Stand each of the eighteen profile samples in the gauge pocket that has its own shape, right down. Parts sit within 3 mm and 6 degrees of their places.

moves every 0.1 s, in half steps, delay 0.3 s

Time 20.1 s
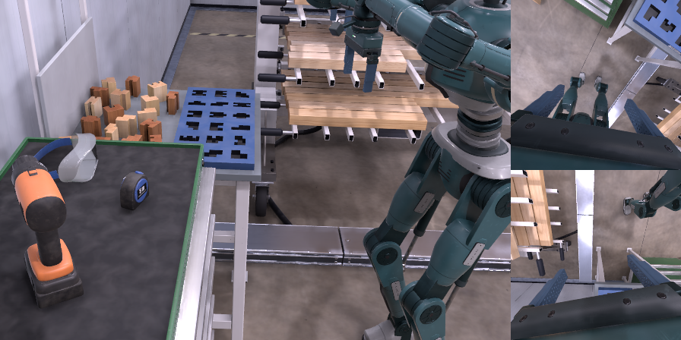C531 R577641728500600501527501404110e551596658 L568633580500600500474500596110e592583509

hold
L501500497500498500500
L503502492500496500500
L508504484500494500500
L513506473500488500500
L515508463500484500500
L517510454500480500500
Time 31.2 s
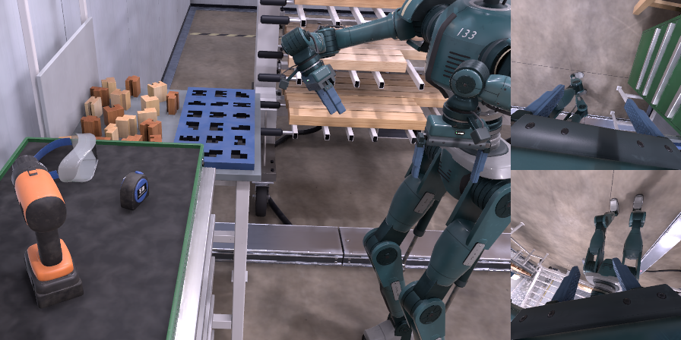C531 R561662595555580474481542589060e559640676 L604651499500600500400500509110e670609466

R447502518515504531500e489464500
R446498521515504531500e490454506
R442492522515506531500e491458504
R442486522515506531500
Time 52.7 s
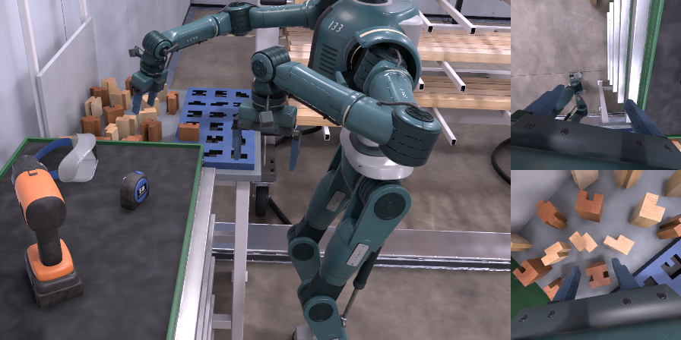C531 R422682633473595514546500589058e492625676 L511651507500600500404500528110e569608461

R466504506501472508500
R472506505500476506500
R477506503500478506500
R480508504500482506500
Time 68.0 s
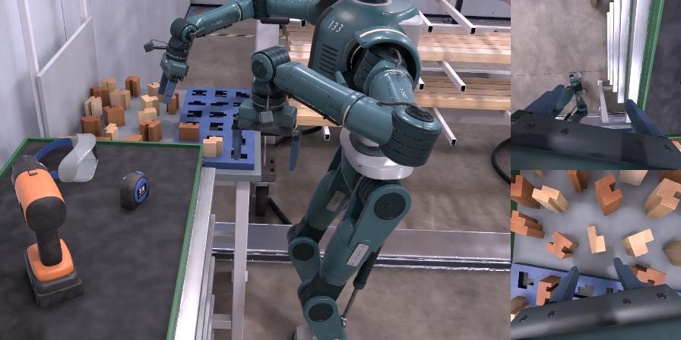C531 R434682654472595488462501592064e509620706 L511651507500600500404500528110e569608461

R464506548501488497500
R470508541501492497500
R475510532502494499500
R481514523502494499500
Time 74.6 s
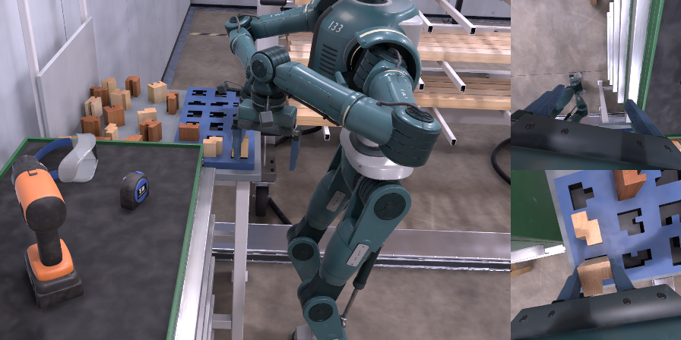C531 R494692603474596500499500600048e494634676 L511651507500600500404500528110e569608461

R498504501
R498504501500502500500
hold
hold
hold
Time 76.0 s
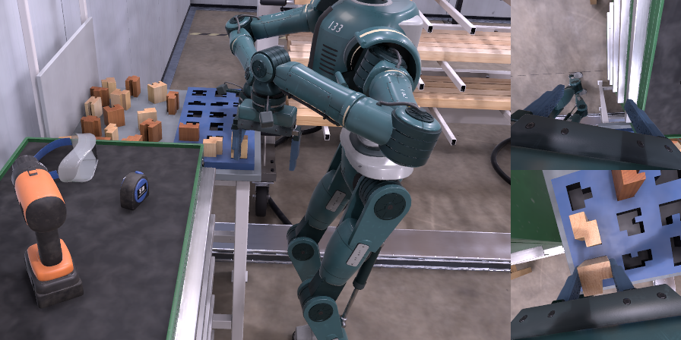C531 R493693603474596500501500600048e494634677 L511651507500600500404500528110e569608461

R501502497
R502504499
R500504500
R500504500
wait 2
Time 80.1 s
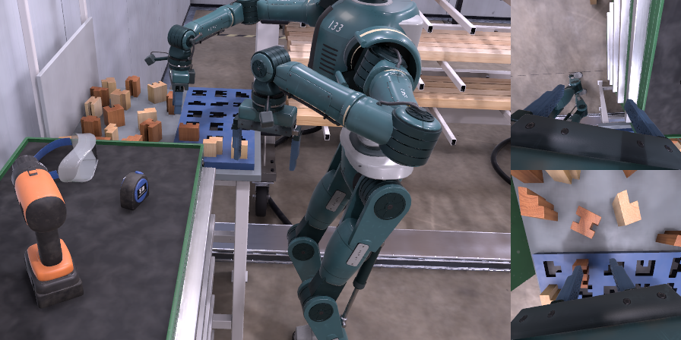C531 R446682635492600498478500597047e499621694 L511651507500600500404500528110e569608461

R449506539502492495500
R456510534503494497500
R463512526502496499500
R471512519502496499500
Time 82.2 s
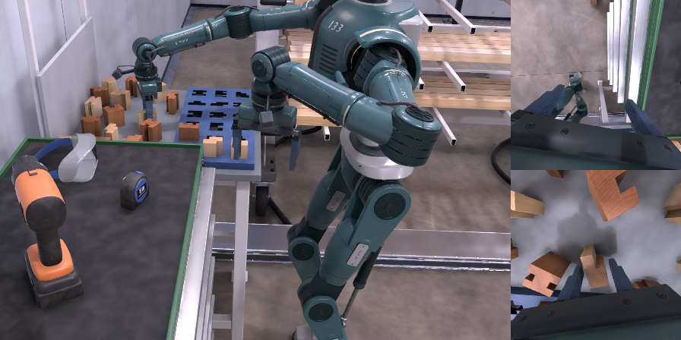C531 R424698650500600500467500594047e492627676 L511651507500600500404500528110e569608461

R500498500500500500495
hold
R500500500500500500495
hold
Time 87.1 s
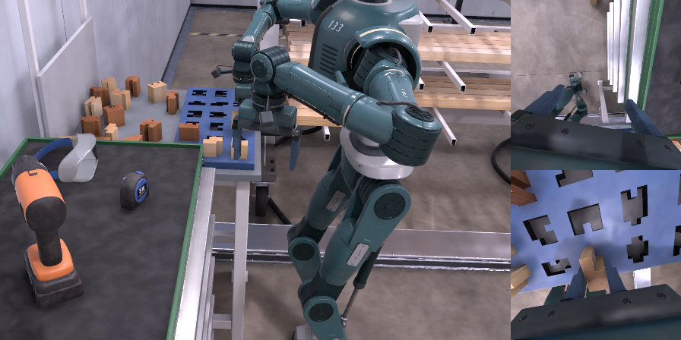C531 R497694645499600499500501600032e520625715 L511651507500600500404500528110e569608461

R500508500
hold
hold
hold
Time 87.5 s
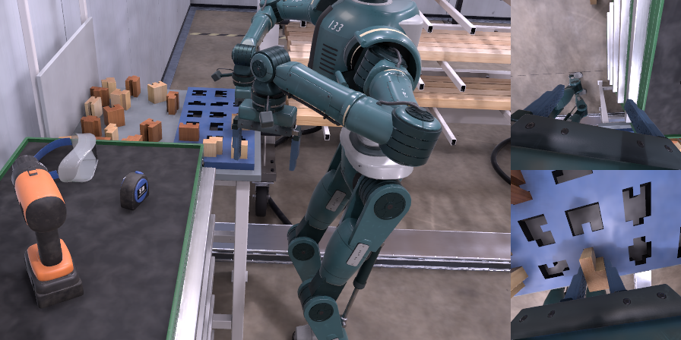C531 R497697645500600499500501600032e520626715 L511651507500600500404500528110e569608461

R500500500500500500514
R500500500500500500512
hold
hold
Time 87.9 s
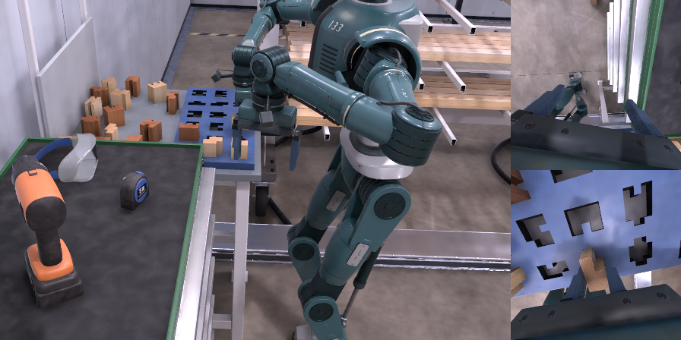C531 R497697645500600499500501600032e520626715 L511651507500600500404500528110e569608461

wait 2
R500482500
R500460500
R499444503
R493442505500500500510
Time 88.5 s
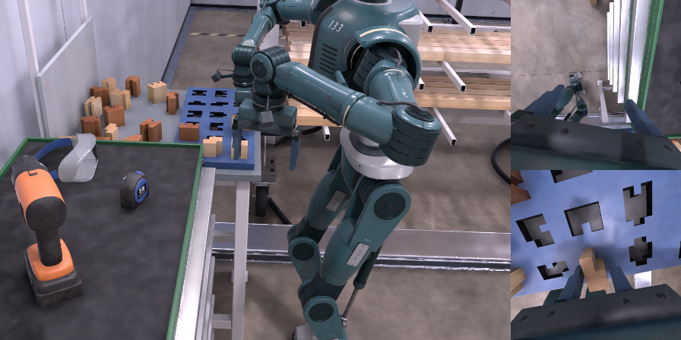C531 R497697645500600499500501600044e520626715 L511651507500600500404500528110e569608461

R464456522500502500500
R435474541499504498517
R419486549499504498500
R413490552500504500510
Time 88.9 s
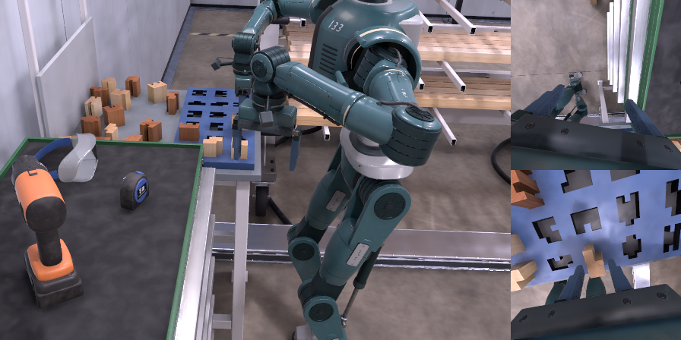C531 R496687646499600499500501600046e521622717 L511651507500600500404500528110e569608461

R415492551501506502500e492488497
R417496550501506502500
R419500549500506500500
R421502550500506500500
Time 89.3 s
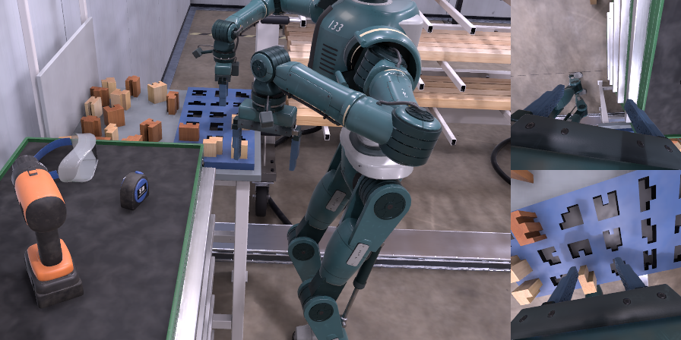C531 R480682656500600499503501600072e522619718 L511651507500600500404500528110e569608461

R425502549
R428502545503504501500
R436504540
R443506535501504502500
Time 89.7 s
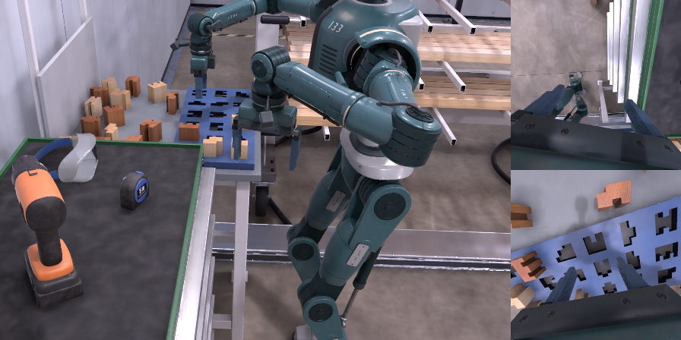C531 R462682667500600499508501600073e519618716 L511651507500600500404500528110e569608461

R451506529501504502500
R459508526
R466512523501502502500
R475518517
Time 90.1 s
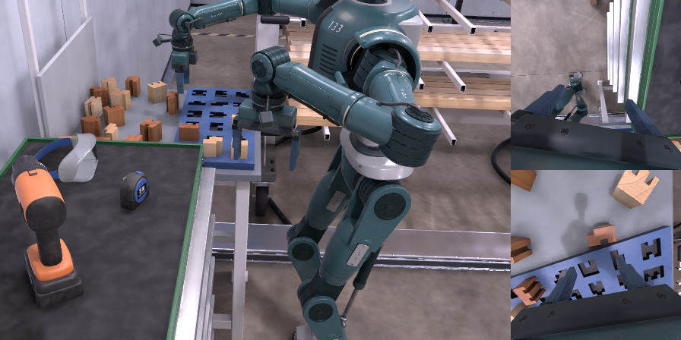C531 R447683676500600499510501599073e513619711 L511651507500600500404500528110e569608461

R489518509
R497516503
hold
hold
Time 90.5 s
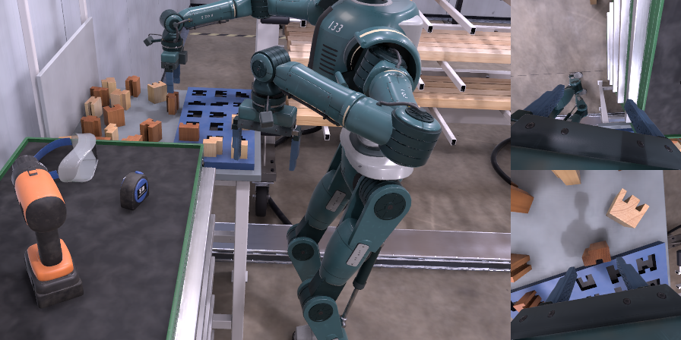C531 R439685681500600499512501599073e509620707 L511651507500600500404500528110e569608461

hold
R501510497499502498500
R501520497
R501530497
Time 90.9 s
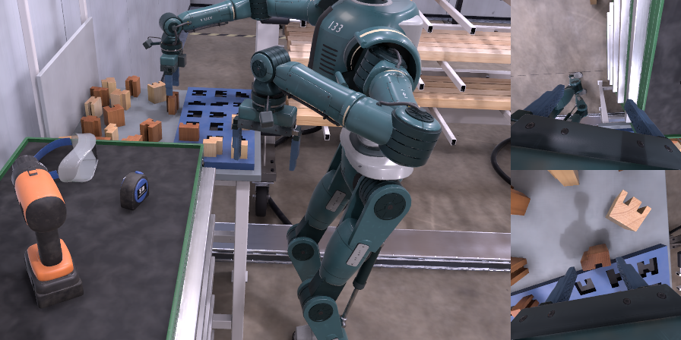C531 R439687681500600500512501599073e509621707 L511651507500600500404500528110e569608461

R500534500
R500532500
R500530500
R501524502
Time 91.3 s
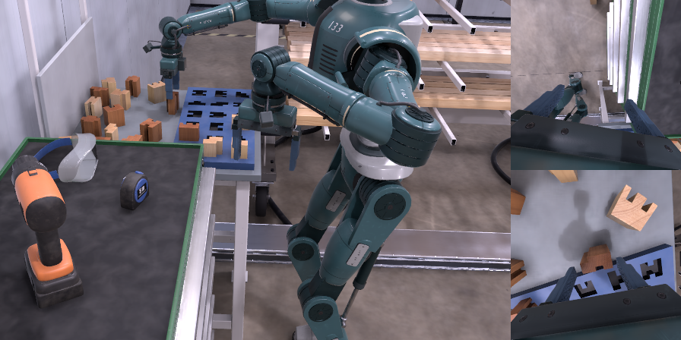C531 R439691681500600499513501599073e509623706 L511651507500600500404500528110e569608461

R501516502
R502508499
hold
hold
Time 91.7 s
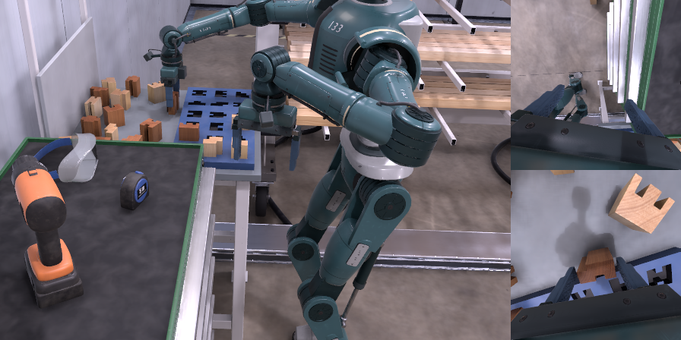C531 R439698681500600499513501599073e508626705 L511651507500600500404500528110e569608461

R498500501500500500495
hold
hold
R500498500500500500495
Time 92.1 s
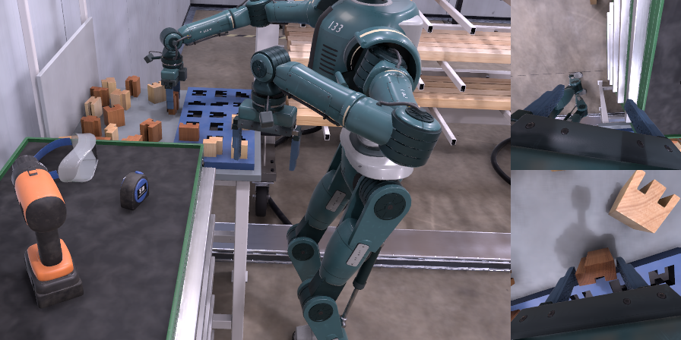C531 R439699681500600499513501599073e508626705 L511651507500600500404500528110e569608461

hold
R500500500500502500495
hold
R500500500500500500495
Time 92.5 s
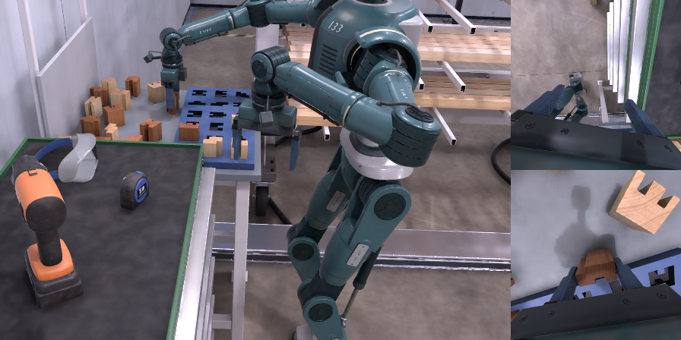C531 R439699681501600499513501599063e508626704 L511651507500600500404500528110e569608461

hold
hold
hold
hold
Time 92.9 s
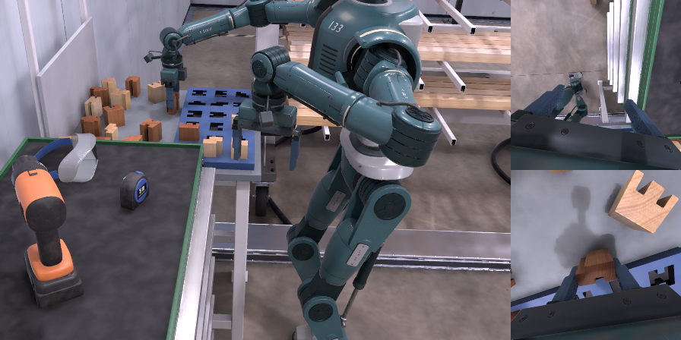C531 R439699681500600499513501599058e508626704 L511651507500600500404500528110e569608461

R500482500
R500460500
R501444497500498500500
R505444496500492500500
R511460491500480500500
R519478483500470500500e504482509
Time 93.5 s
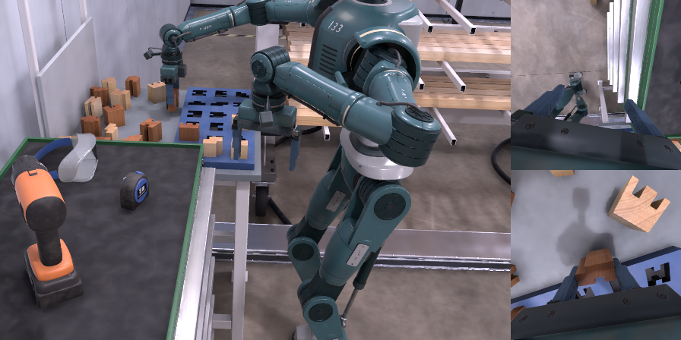C531 R439695681500600499513501599058e509624705 L511651507500600500404500528110e569608461

R521488478500466500500
R520490476500464500500
R521494478499464498500
R521494478499466498500
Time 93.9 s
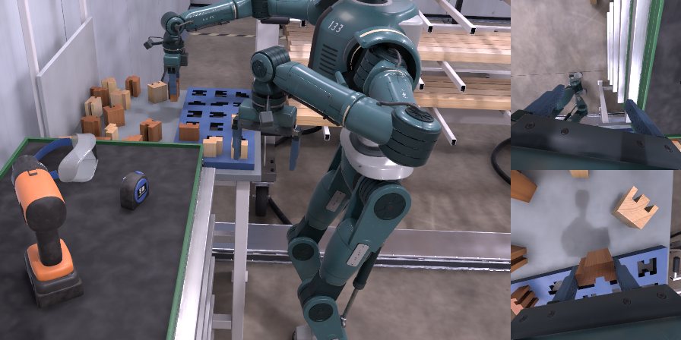C531 R442686679500600500499500600058e510620708 L511651507500600500404500528110e569608461

R521494478500466500500
R522494480500464500500
R521496478500464500500
R521496478500464500500
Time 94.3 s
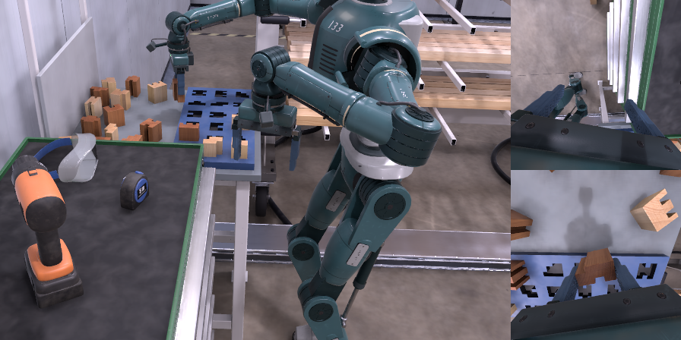C531 R446684674501600499472501596058e512619710 L511651507500600500404500528110e569608461

R521496478500464500500
R519496479499464498500
R519496479499464498500
R519494479500464500500
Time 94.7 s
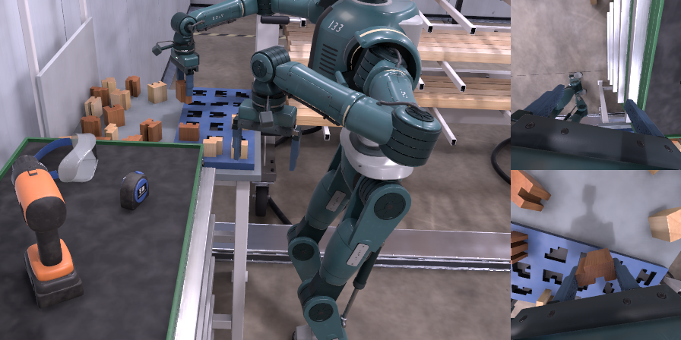C531 R451683669500600500447500585058e513618711 L511651507500600500404500528110e569608461

R521494478500464500500
R521496478500464500500
R521496478500466500500
R521496478500466500500
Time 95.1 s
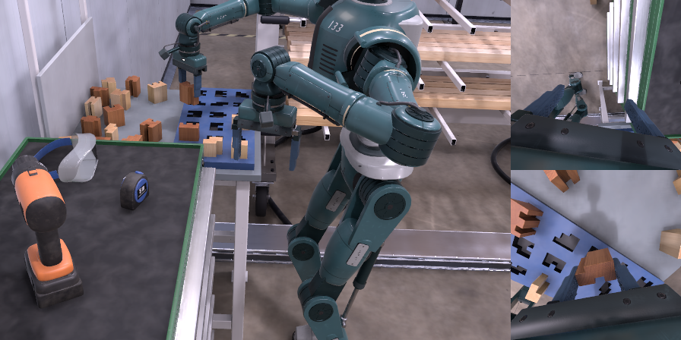C531 R456682664501600500425501566058e514618711 L511651507500600500404500528110e569608461

R521496478500464500500
R523496477499464498500
R522496475499464498500
R520498476500464500500
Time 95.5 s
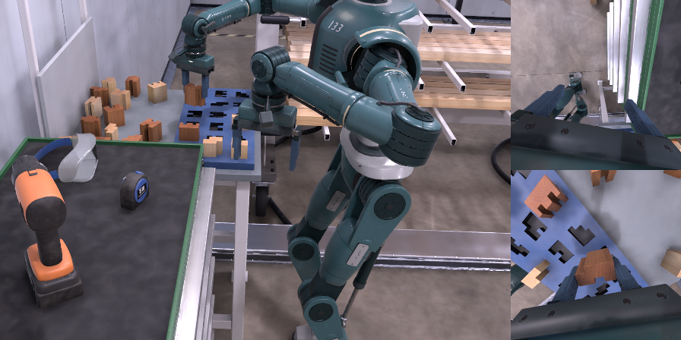C531 R461681660501600500410500544058e514618712 L511651507500600500404500528110e569608461

R521498478500464500500
R524496479500464500500e497490499
R524496479500464500500
R521496478500466500500
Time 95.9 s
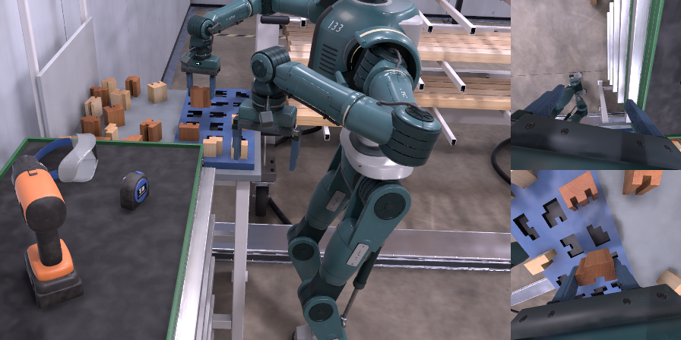C531 R466680655501600501401501517058e513618711 L511651507500600500404500528110e569608461

R519496479499466498500
R521498478499464498500
R521498478500464500500
R522498480500464500500
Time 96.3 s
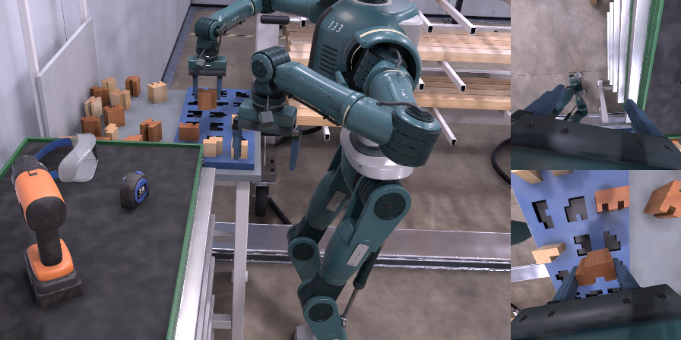C531 R471680650500600501401500489058e513617711 L511651507500600500404500528110e569608461

R522498480500464500500
R521498478500464500500
R521498478500464500500
R521498478500466500500
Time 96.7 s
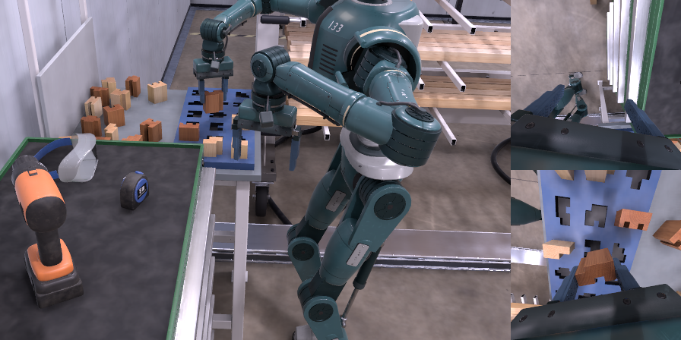C531 R475679645501600501408501462058e512617710 L511651507500600500404500528110e569608461

R521498478500466500500
R519498477499464498500
R519498477499464498500
R521498478500464500500
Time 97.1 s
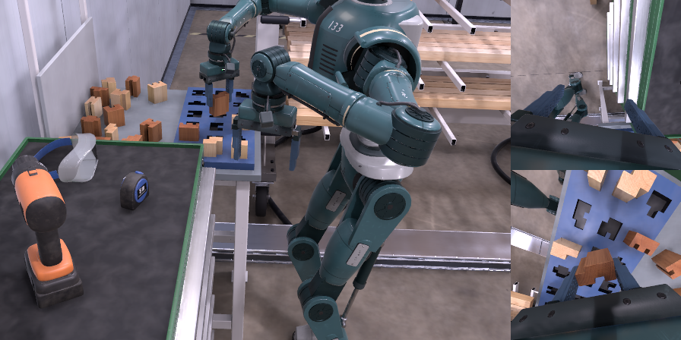C531 R480679641500600501422501438058e510617708 L511651507500600500404500528110e569608461

R521500478500464500500
R521500478500464500500
R521500478500464500500
R521500478500464500500e487496484
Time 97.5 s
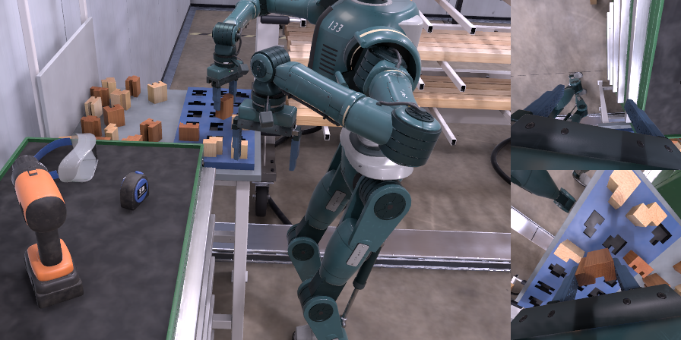C531 R485678636500600501442501419058e508618706 L511651507500600500404500528110e569608461

R520502476500466500500e486492487
R521502478500466500500e487498486
R520502481499468498500
R516504482499470498500
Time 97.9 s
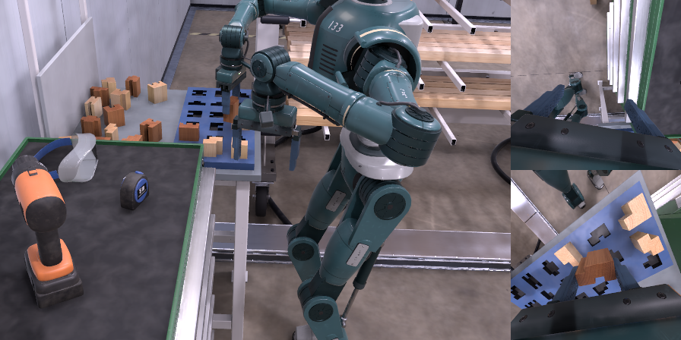C531 R489679631500600501467501406058e505617703 L511651507500600500404500528110e569608461

R515512485500474500500
R512518486498480501500
R505532491498490501500
R501542497
